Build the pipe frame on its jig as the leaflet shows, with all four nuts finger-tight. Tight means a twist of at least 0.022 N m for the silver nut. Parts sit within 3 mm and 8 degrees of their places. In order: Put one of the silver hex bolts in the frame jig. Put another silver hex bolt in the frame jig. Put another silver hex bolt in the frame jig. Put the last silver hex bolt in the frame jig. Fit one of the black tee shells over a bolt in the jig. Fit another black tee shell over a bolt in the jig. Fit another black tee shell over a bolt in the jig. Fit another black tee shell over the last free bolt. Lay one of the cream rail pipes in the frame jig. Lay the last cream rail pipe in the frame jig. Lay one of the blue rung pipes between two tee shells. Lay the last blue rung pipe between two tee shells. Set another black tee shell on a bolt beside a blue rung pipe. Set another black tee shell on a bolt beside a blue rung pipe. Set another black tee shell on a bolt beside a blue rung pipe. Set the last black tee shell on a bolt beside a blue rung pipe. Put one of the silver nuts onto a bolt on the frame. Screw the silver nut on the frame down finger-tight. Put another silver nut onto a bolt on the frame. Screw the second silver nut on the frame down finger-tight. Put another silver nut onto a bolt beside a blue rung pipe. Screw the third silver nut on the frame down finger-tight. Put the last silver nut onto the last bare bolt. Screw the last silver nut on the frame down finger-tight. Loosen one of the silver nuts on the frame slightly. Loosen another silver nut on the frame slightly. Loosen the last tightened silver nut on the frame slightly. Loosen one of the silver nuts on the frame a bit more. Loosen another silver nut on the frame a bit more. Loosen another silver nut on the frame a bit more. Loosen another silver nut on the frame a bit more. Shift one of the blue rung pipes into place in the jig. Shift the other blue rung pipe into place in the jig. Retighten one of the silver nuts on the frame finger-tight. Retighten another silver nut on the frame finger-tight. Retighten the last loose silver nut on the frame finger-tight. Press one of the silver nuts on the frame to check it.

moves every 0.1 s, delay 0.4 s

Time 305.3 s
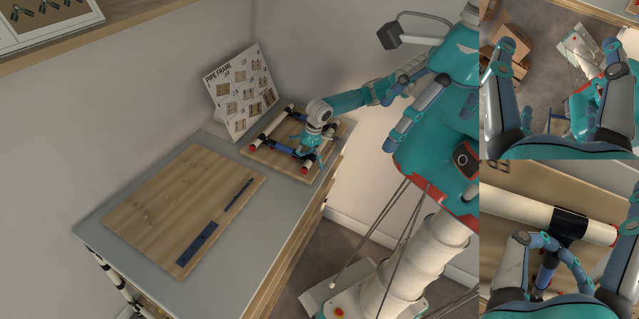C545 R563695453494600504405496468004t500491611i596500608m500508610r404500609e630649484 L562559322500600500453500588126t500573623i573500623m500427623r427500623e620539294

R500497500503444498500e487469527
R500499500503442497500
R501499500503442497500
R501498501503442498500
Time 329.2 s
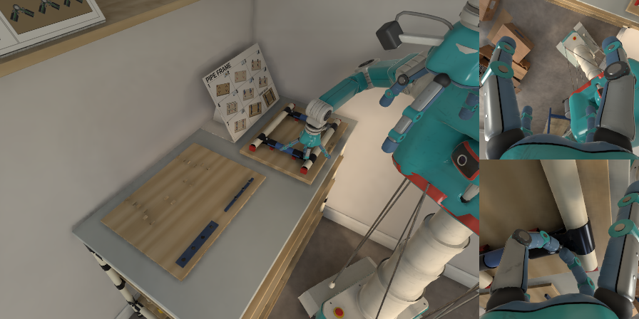C545 R562695453494600504485503401005t500491612i592500612m500509612r405500610e620631498 L562559322500600500453500588126t500573623i573500623m500427623r427500623e620539295

R501499500498534501500i501500499m500493496
R501499500498532501500t500505496i501500499m500492495r501500501
R501499500499521501500
Rt500507495i501500499m500490493r502500502
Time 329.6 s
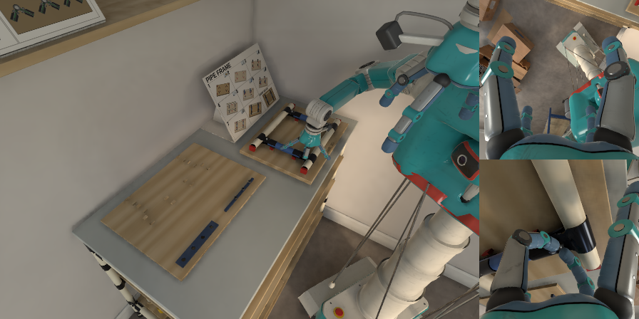C545 R562695453494600504466502406006t500490611i591500613m500510611r407500612e623636495 L562559322500600500453500588126t500573623i573500623m500427623r427500623e620539295

hold
Rt500508495i501500499m500488492r502500502
Rt500506496m500491494
Rt500502499i501500499m500497498r500500499
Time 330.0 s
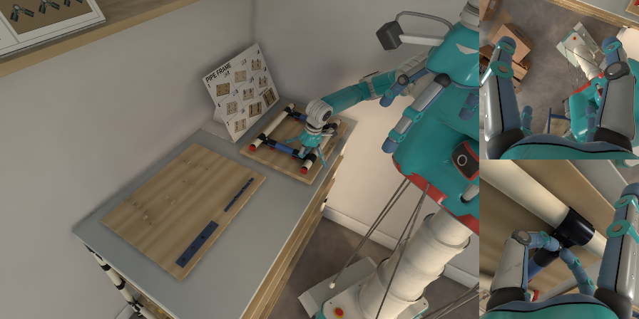C545 R562695453494600504434499425006t500490611i589500615m500510612r408500612e625641492 L562559322500600500453500588126t500573623i573500623m500427623r427500623e620539295

R500498500t500499500m500501500
Rt500497500m500502500
Rt500496500i503500498m500504500
R500498500t500496500i506500496m500504500r496500497
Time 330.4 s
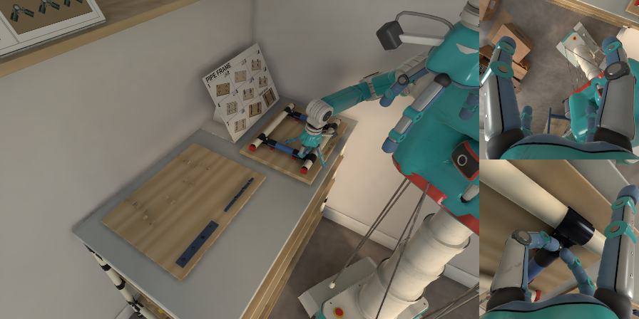C545 R562695453494600504434499425006t500490612i586500617m500510612r411500614e625641492 L562559322500600500453500588126t500573623i573500623m500427623r427500623e620539295

Ri507500494r496500497
Ri507500494
Ri506500495r496500497
R500498500500497500500
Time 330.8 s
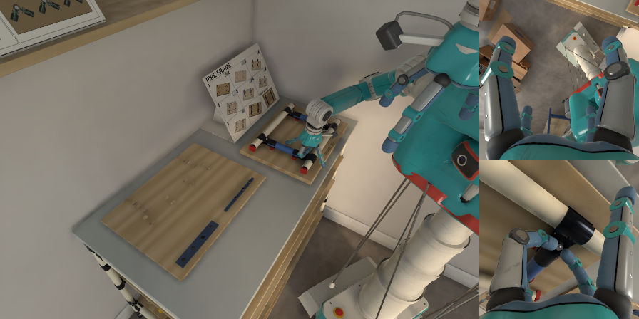C545 R562695453494600504434499425013t500487612i587500616m500513612r412500615e625641492 L562559322500600500453500588126t500573623i573500623m500427623r427500623e620539295

R500498500500484499500i505500495r497500497e497492505
R501498501501470499500i506500495r497500497
R501498501502463499500i503500497r497500497
R501499500502464499500i503500497
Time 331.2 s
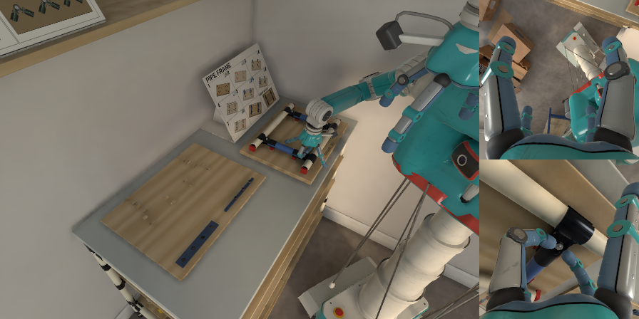C545 R562694453494600504435499424015t500486611i591500613m500514612r408500612e625640492 L562559322500600500453500588126t500573623i573500623m500427623r427500623e620539295

R500499500502478499500i502500498r497500497
hold
R500498500500499500500
hold
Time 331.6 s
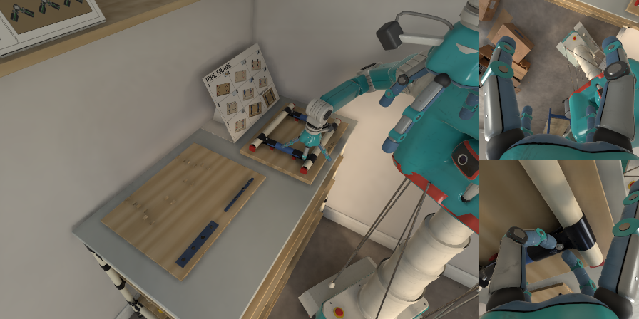C545 R562694453494600503480502402015t500486611i594500610m500514612r408500612e621632498 L562559322500600500453500588126t500573623i573500623m500427623r427500623e620539294

hold
R500499500t500505500m500495500r495500495
R500500500
R500500500500501500500t500505500m500494500
R501499500500502500500t500505499m500494499
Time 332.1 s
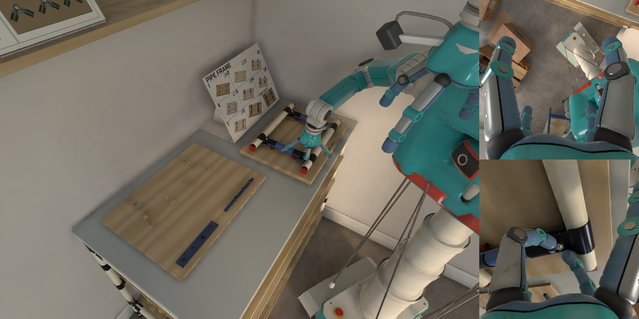C545 R562694453494600504487503401015t500486611i596500609m500514612r409500613e620630498 L562559322500600500453500588126t500573623i573500623m500427623r427500623e620539294

R501498500499503500500t500500499m500494499
R501499500499505500500t500504497i499500501m500494495r497500497
R501500501499517501500i497500503r498500498
R501500501499530501500t500506497i495500504m500494495r499500499e512520489
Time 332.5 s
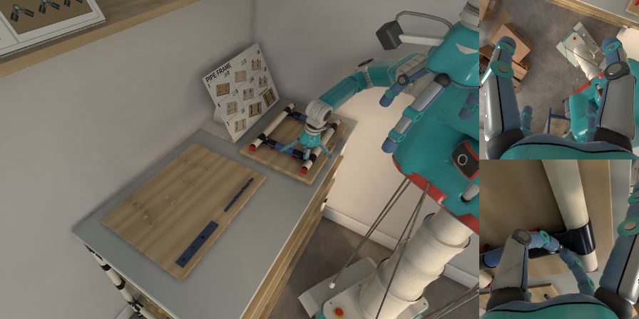C545 R562695453494600504486503401006t500491612i596500609m500510612r408500612e620631498 L562559322500600500453500588126t500573623i573500623m500427623r427500623e620539294

R501499500498534501500i496500503m500492495r499500499
R500499500498532501500t500506496i497500502m500490494r499500499
R500500500499520501500t500507496i496500503m500489493r499500499
Rt500507495i495500503m500488492r499500499
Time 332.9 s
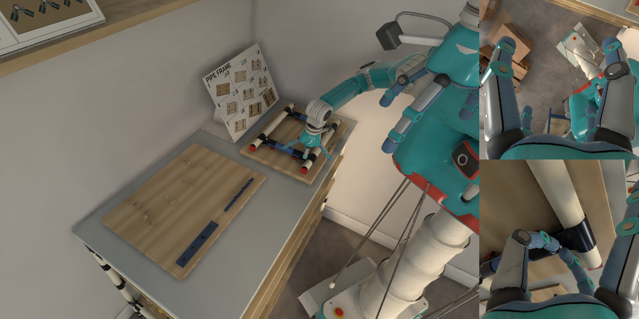C545 R562695453494600504461501408006t500491611i594500611m500510612r409500613e623635495 L562559322500600500453500588126t500573623i573500623m500427623r427500623e620539294

R500500500500502500500
Rt500509494i496500503m500487491r499500499
Rm500486490r499500499
Rt500507495m500489492r499500499
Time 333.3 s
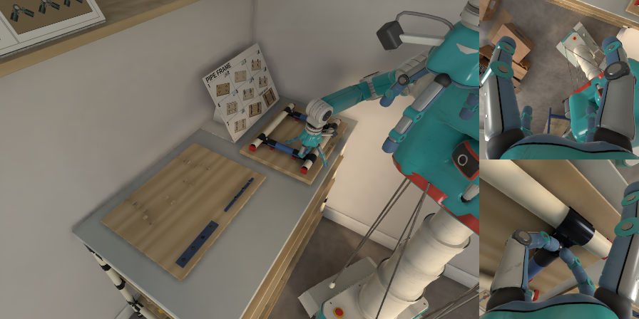C545 R562695453494600504435499424006t500491612i589500614m500510612r411500615e626640492 L562559322500600500453500588126t500573623i573500623m500427623r427500623e620539294

R500499500t500502499i500500499m500496498
Rt500499500i501500499m500501500r498500499
R500498500t500497500m500502500
Rt500496500m500504500
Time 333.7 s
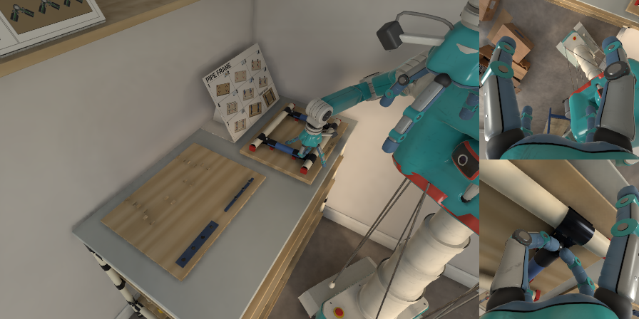C545 R562695453494600504435499424006t500491612i585500617m500510612r414500617e625641492 L562559322500600500453500588126t500573623i573500623m500427623r427500623e620539294

Rt500495500i503500498m500505500r497500497
Rt500497500i506500496r494500496
Rt500499499i507500495m500502499r493500494
Ri507500495m500500499r494500495
R500496500t500499499m500501499r496500496
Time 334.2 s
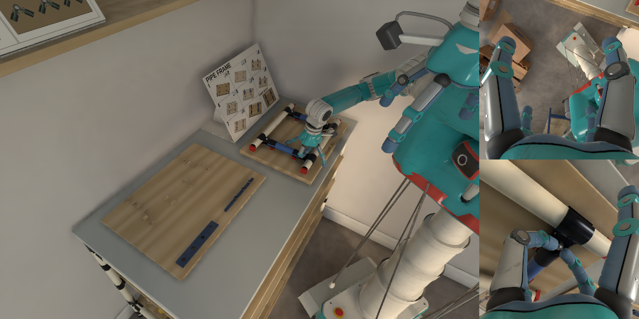C545 R562695453494600504435499424011t500487612i586500616m500512612r412500616e625641492 L562559322500600500453500588126t500573623i573500623m500427623r427500623e620539294

R500487500499500499500t500499500r497500498
R499476500498499497500i501500499
R492470495498496496500
R482469488498491496500e461485510
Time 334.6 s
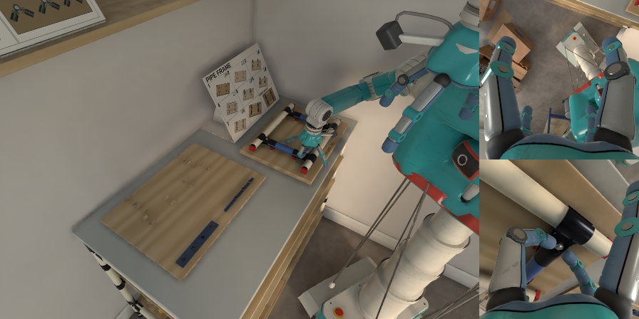C545 R562694453494600504435499424016t500486611i594500610m500515611r406500610e625640492 L562559322500600500453500588126t500573623i573500623m500427623r427500623e620539294

R468477477498484497500i502500498e443485505
R456486468499478499500e430483498
R450491465500475500500e429486488
R451492465500475500500e437495478
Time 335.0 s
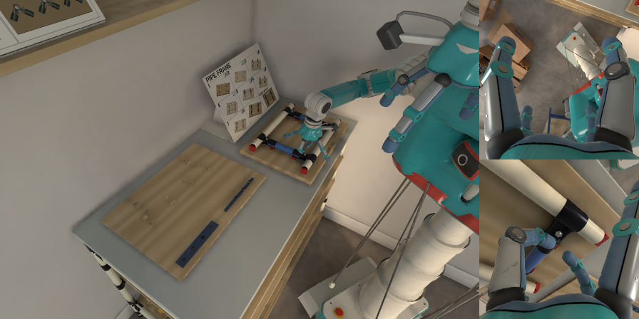C545 R560684451498600501438500421018t500485611i595500610m500516611r404500608e615636495 L562559322500600500453500588126t500573623i573500623m500427623r427500623e620539294

R451494464499475500500e444502471
R451497464499475500500e449505466
R450499464500475501500e453504462
R450500464500475501500e457502459
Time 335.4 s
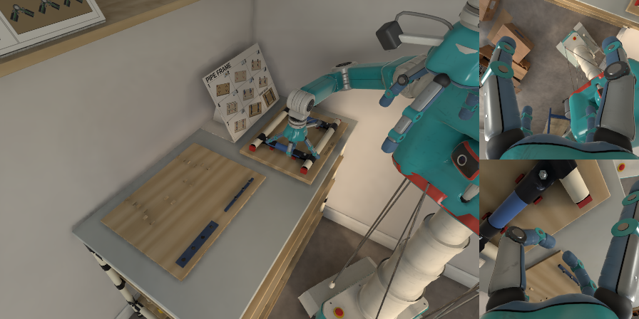C545 R541679437500600501468501405018t500485611i595500610m500516611r404500609e586631489 L562559322500600500453500588126t500573623i573500623m500427623r427500623e620539294

R451502464499475501500e461501456
R453506464499475501500
R457514468500478501500
R465522474500482501500
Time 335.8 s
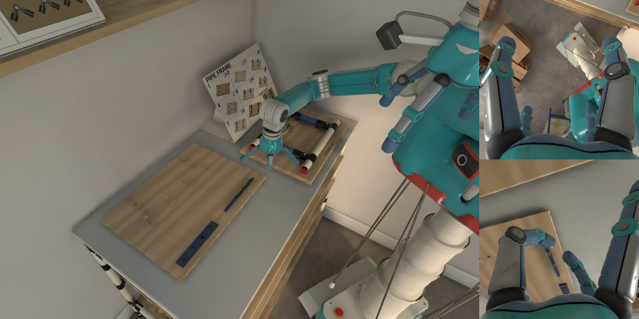C545 R519679421501600501506500400018t500485611i595500610m500516611r404500609e564633472 L562559322500600500453500588126t500573623i573500623m500427623r427500623e620539294

R479524485500489501500
R492520495499496501500
R499511500499499501500
hold
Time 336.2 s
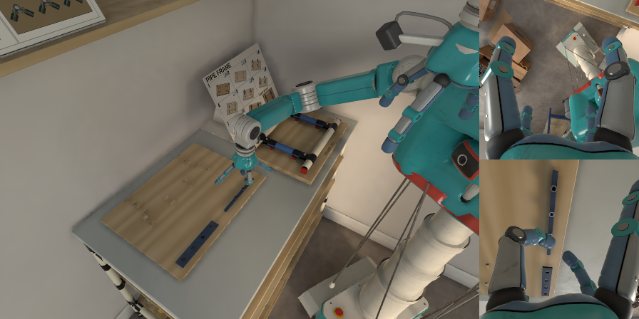C545 R499684406501600500540500408018t500485611i595500610m500516611r404500609e552633452 L562559322500600500453500588126t500573623i573500623m500427623r427500623e620539294

hold
hold
R501511502
R502523502
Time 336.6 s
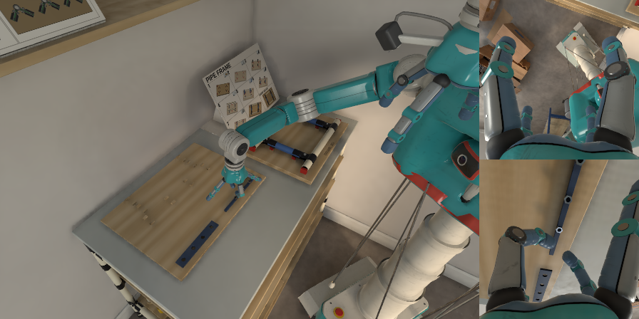C545 R495692403500600500546500411018t500485611i595500610m500516611r404500609e551634449 L562559322500600500453500588126t500573623i573500623m500427623r427500623e620539294

R502523502
R500516501
R500508500
R501501500
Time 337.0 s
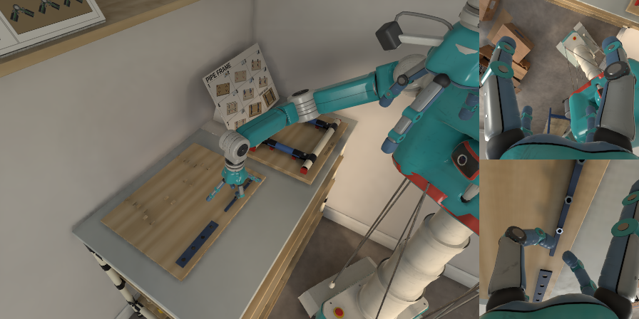C545 R495696404500600500546500411018t500485611i595500610m500516611r404500609e552636448 L562559322500600500453500588126t500573623i573500623m500427623r427500623e620539294

hold
hold
Rt500504500i502500499m500496500
Rt500505500
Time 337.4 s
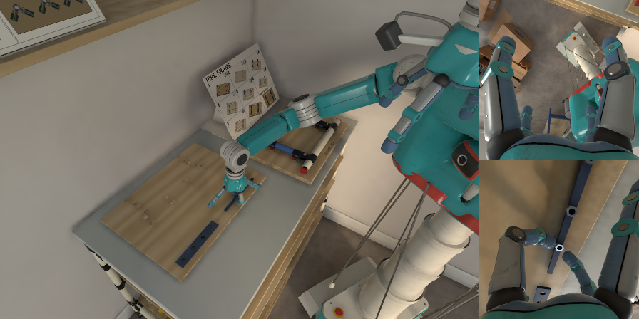C545 R495702404500600500546500411018t500485611i595500610m500516611r404500609e553638446 L562559322500600500453500588126t500573623i573500623m500427623r427500623e620539294

Rt500505500m500495500
Rt500505500m500495500
Rt500505500m500495500
Rt500505500m500495500
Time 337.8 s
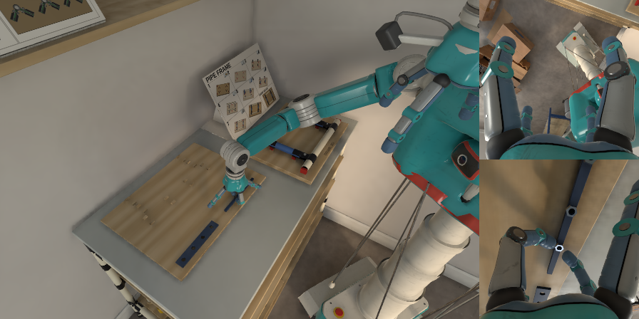C545 R495702404500600500546500411013t500487611i595500609m500513611r404500609e553638447 L562559322500600500453500588126t500573623i573500623m500427623r427500623e620539294

Rt500501498i500500501m500497498
Rt500503496i496500503m500494495r503500502
Ri495500504r505500505
Rt500505497i493500506m500493496r505500504
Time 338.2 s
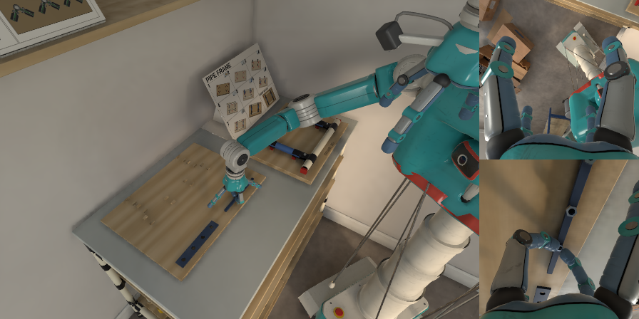C545 R495702404500600500546500411005t500492612i596500608m500510612r404500609e553638447 L562559322500600500453500588126t500573623i573500623m500427623r427500623e620539294

Ri496500503r505500504
Rr505500504
Ri499500501r505500504
Ri498500501r506500504
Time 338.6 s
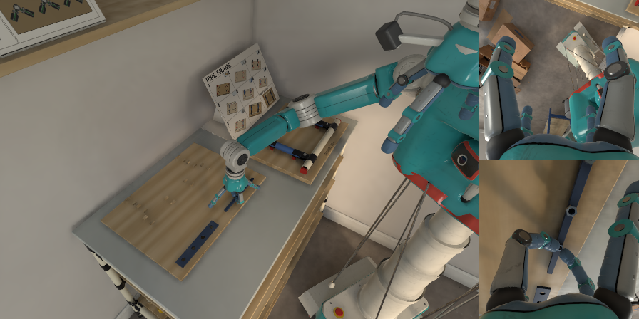C545 R495702404500600500546500411005t500491611i589500614m500510611r408500612e553638447 L562559322500600500453500588126t500573623i573500623m500427623r427500623e620539294

Ri497500502r504500502
hold
Ri497500502r503500501
R501496500i498500501r505500502
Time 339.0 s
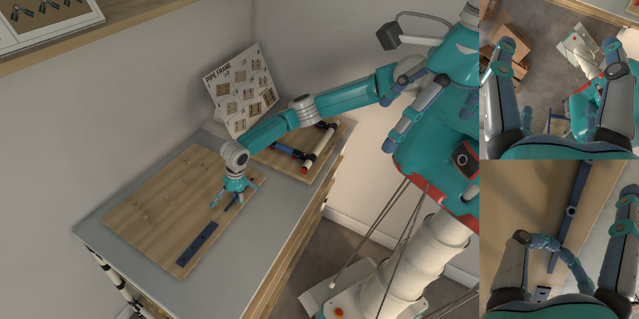C545 R495702404500600500546500411005t500491611i587500616m500510611r413500616e553638447 L562559322500600500453500588126t500573623i573500623m500427623r427500623e620539294

R501492501
R501484501
R501476501t500504497i498500501m500493495r501500501
R500465501
R501457503500501500500
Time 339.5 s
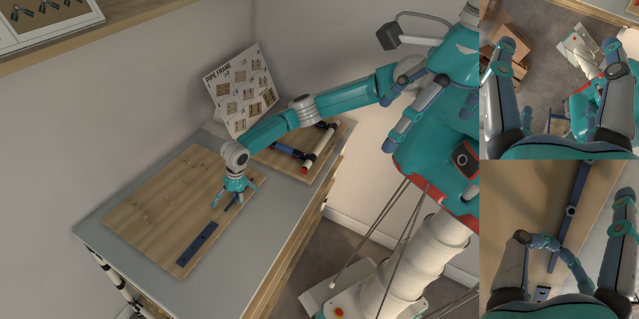C545 R495701404500600500546500411005t500492611i583500618m500510612r419500619e553637447 L562559322500600500453500588126t500573623i573500623m500427623r427500623e620539294

R505466510i498500501
R508481516
R506492512
hold
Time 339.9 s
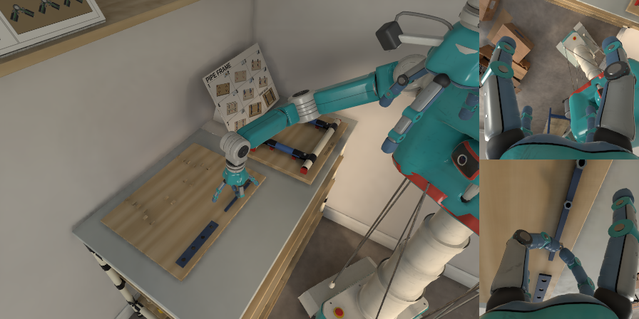C545 R495690404500600500546500411005t500492611i582500619m500510612r421500620e551633451 L562559322500600500453500588126t500573623i573500623m500427623r427500623e620539294

hold
hold
R506496512500495500500t500505497i499500500m500491494
R512494526500490500500t500507495m500488491
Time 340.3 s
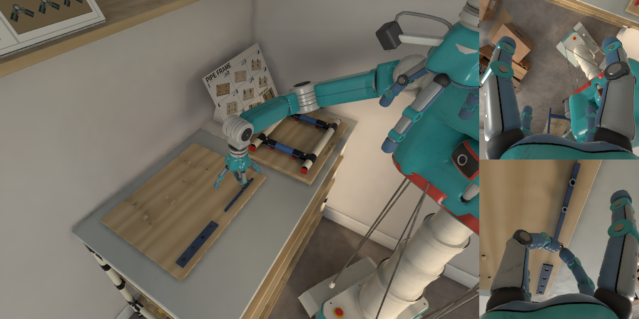C545 R498683409500600500545500411005t500492611i580500620m500510612r421500620e553631456 L562559322500600500453500588126t500573623i573500623m500427623r427500623e620539294

R518493540500486500500t500508494i498500501m500487489r502500501
R522492549500482500500i497500501
R524491554500480500500i497500502m500487490r503500501
R525492555500479500500t500509493
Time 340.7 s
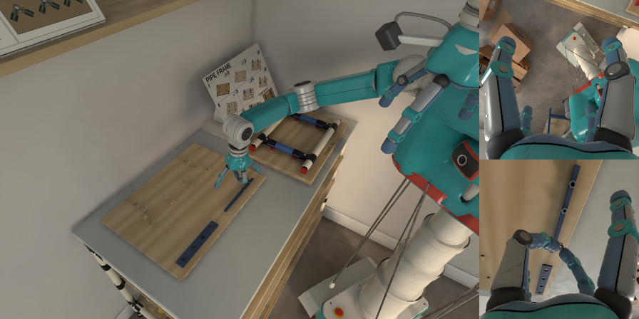C545 R499682412500600500550500413005t500492612i580500620m500510612r421500620e555630461 L562559322500600500453500588126t500573623i573500623m500427623r427500623e620539294

R525494556500478500500
R525497557500478500500
R526501556500479499500e535472530
R526505555500479499500e533476524
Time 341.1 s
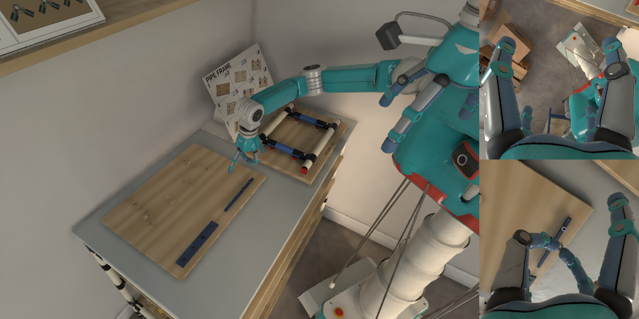C545 R508679434500600500572500430005t500491612i577500621m500509611r423500621e567621482 L562559322500600500453500588126t500573623i573500623m500427623r427500623e620539294

R524509552500480500500
R521512546500482500500
R514515530501488500500
R507517513501495500500
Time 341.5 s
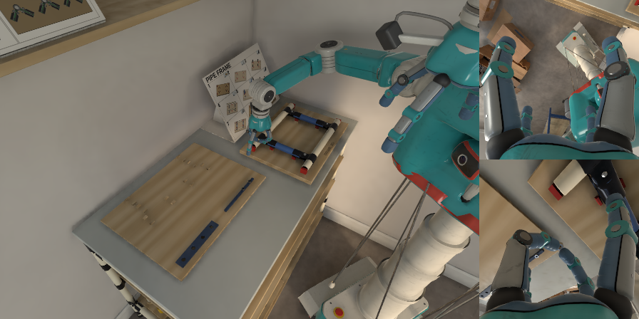C545 R519679459500600500590500457005t500491612i576500622m500509611r424500621e582608496 L562559322500600500453500588126t500573623i573500623m500427623r427500623e620539294

R502512504
hold
R501499500500500500500
R501498500
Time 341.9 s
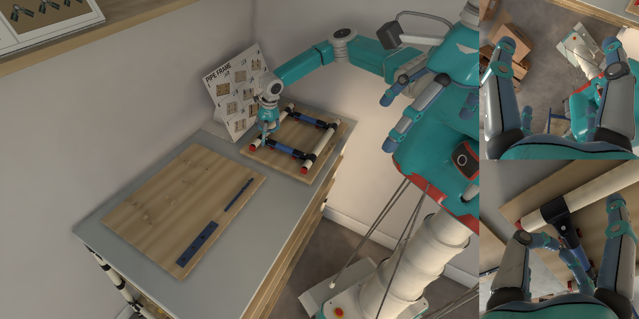C545 R526686476500600500598500478005t500491612i576500622m500509611r424500621e589606499 L562559322500600500453500588126t500573623i573500623m500427623r427500623e620539295

Ri505500497m500488491r495500498
Ri507500496r492500496
Ri507500496
Ri507500496r493500496
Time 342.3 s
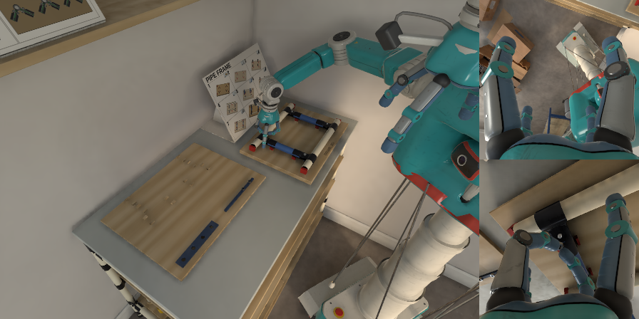C545 R526688476500600500598500479005t500491612i576500622m500509611r424500621e589607499 L562559322500600500453500588126t500573623i573500623m500427623r427500623e620539295

Ri507500495r493500495
Ri507500495r493500495
Ri507500495r493500495
Ri507500495r493500495
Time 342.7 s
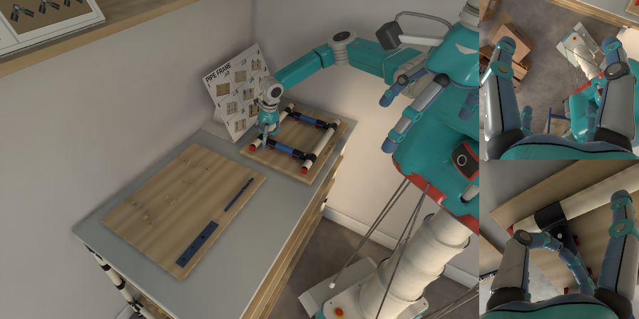C545 R526688476500600500598500479005t500491612i583500618m500509611r417500618e589607499 L562559322500600500453500588126t500573623i573500623m500427623r427500623e620539295

hold
hold
R501506499
R501514499
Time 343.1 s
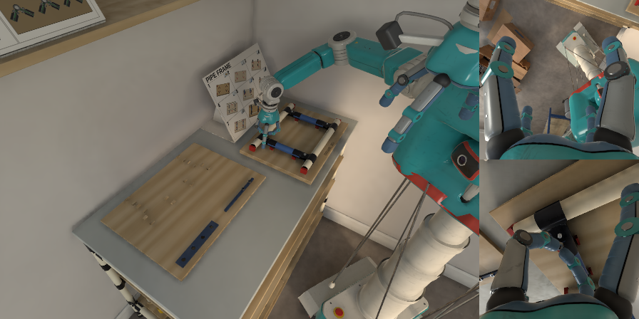C545 R526688476500600500598500479005t500491612i591500613m500509611r409500613e589607499 L562559322500600500453500588126t500573623i573500623m500427623r427500623e620539295

R501514500
R500508500
R501503500
hold
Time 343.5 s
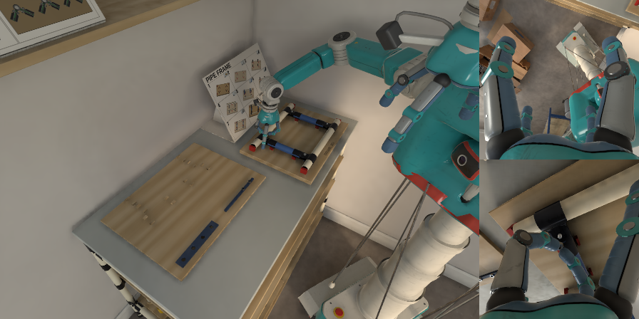C545 R526690476500600500598500479005t500491612i594500610m500509611r406500610e589610499 L562559322500600500453500588126t500573623i573500623m500427623r427500623e620539295

R501501500
hold
R501501500500504500500
R501501500500522500500
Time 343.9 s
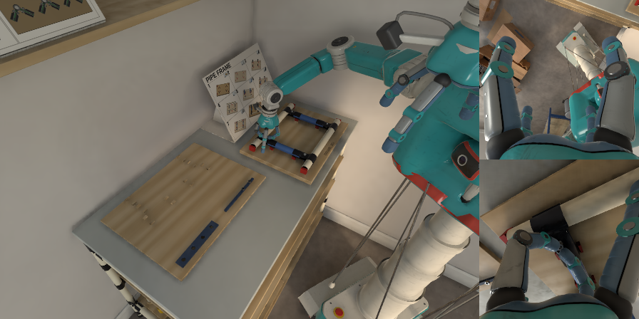C545 R526693476500600500598500479005t500492612i594500610m500510611r406500610e589611498 L562559322500600500453500588126t500573623i573500623m500427623r427500623e620539295

R501501500499542500500
R501501500499551500500
R501501500500553499500
R501501500500554499500
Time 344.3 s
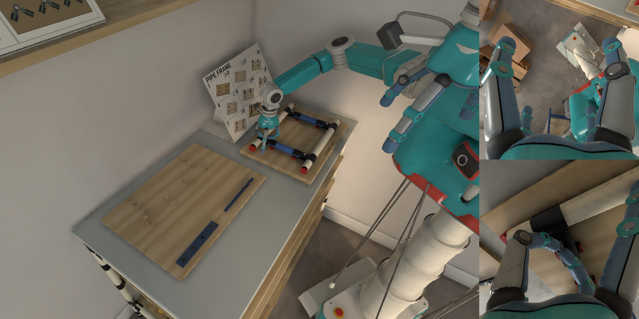C545 R526693476500600500596501472005t500492612i594500610m500510611r406500610e589612498 L562559322500600500453500588126t500573623i573500623m500427623r427500623e620539295

R501501500500553500500i503500497r496500496
R501501500500553500500
R501501501500554500500t500507496i503500497
R501501501500554500500i502500498
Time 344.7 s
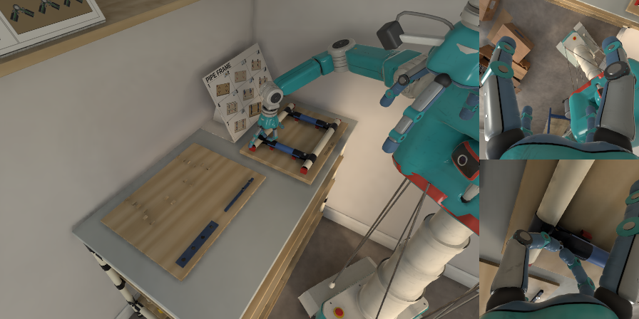C545 R526694476500600500551500414005t500492611i594500610m500510611r406500610e590615498 L562559322500600500453500588126t500573623i573500623m500427623r427500623e620539295

R502501500499553500500
R501501500499553500500t500507495
R501501501500553500500e505515496
R501501501500553500500
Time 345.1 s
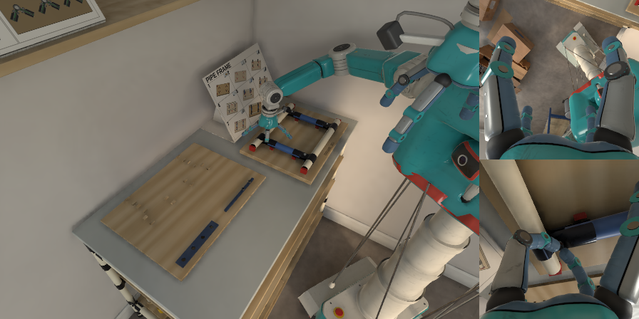C545 R526694476500600500473500404005t500492612i597500607m500510611r403500607e592619498 L562559322500600500453500588126t500573623i573500623m500427623r427500623e620539295

R501501500500550500500
R501501501500531499500
R501501501500511499500
hold
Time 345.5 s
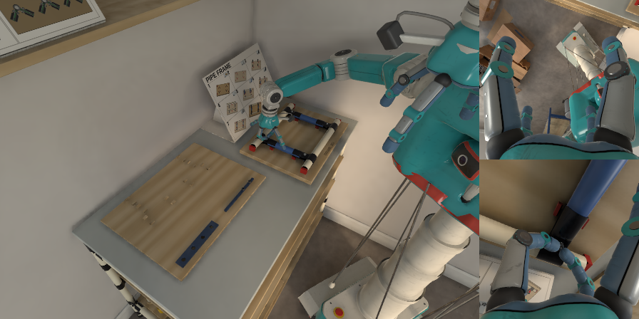C545 R526694476499600500412500452005t500492612i598500607m500510611r403500607e594624496 L562559322500600500453500588126t500573623i573500623m500427623r427500623e620539294

hold
R500499501497500497500t500505496m500490493r499500499
R500497501496496494500t500502499m500496498
R500496500496475496500t500499500m500501500r499500500
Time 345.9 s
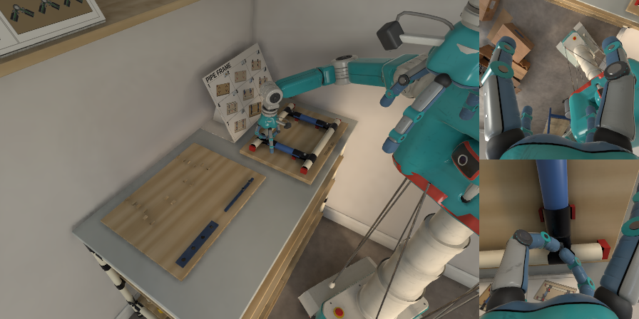C545 R526694477500600500401500488005t500492612i598500607m500510611r403500607e594626496 L562559322500600500453500588126t500573623i573500623m500427623r427500623e620539294

R500495499496453500500t500498500m500503500r499500500
R500495500497444502500t500496500m500504500r501500501
R500497500497443503500t500495500i499500501m500504500
R501499500496442502500m500503500
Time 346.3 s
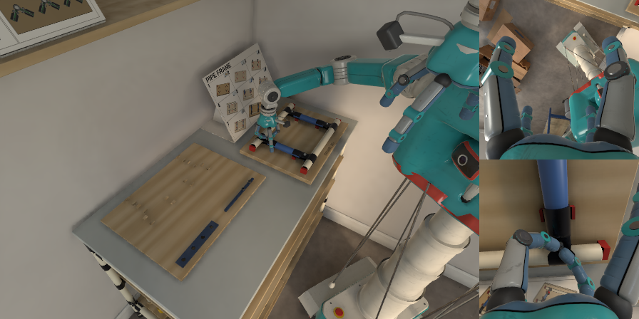C545 R526693477506600497402505480005t500491612i598500607m500509611r403500607e592625495 L562559322500600500453500588126t500573623i573500623m500427623r427500623e620539294

R501499500496442502500t500498499
R501500500497442503500i499500501
R501500500497446503500
R501500501498466501500
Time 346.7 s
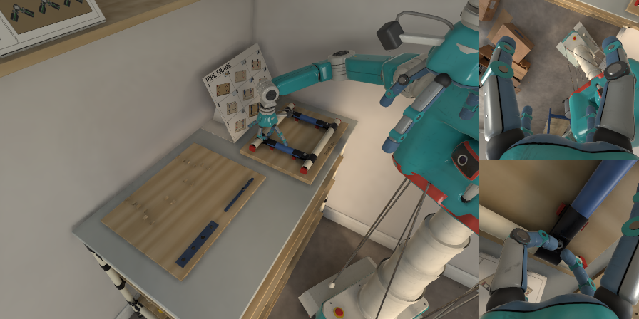C545 R526693476506600496449500414013t500487612i598500607m500513611r404500608e590621496 L562559322500600500453500588126t500573623i573500623m500427623r427500623e620539294

R500499501
R500499500500498500500
hold
hold
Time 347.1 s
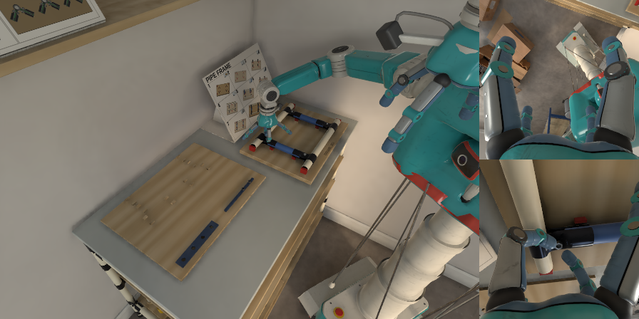C545 R526693476506600496528495404015t500486611i597500608m500514611r403500608e590618497 L562559322500600500453500588126t500573623i573500623m500427623r427500623e620539294

R501499500t500504500m500496500
R501501500500505500500t500502499i499500501m500496498r501500501
R501501501501525499500t500508495i498500502m500488492r503500502
R500499501503546498500t500502499i500500501m500497498r500500501
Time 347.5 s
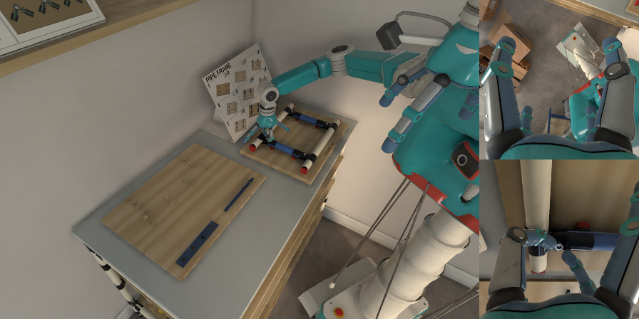C545 R526693476506600497532495406015t500486611i596500608m500514611r403500608e589618497 L562559322500600500453500588126t500573623i573500623m500427623r427500623e620539294

R500498500503556498500t500507496i497500502m500490493r502500502
R500498500503558498500t500512490i495500504m500481484r503500503
R501498500504558498500t500514488i493500506m500479480r505500504
R500498500504559498500t500513489i495500504m500480482r505500504
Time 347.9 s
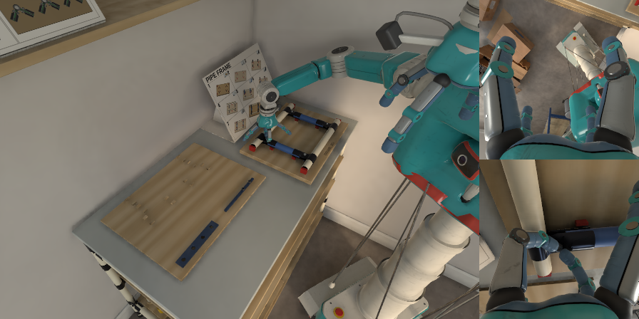C545 R526694476506600496496497400007t500490610i596500609m500510609r405500609e590620496 L562559322500600500453500588126t500573623i573500623m500427623r427500623e620539294

R500498500503559498500t500513490i497500502m500481484r505500504
R500498500503554498500t500512491i497500502m500482486r505500504
R501494500502533499500t500511491m500484487r506500504
R501491500500507500500t500510492i497500502m500486489r506500504
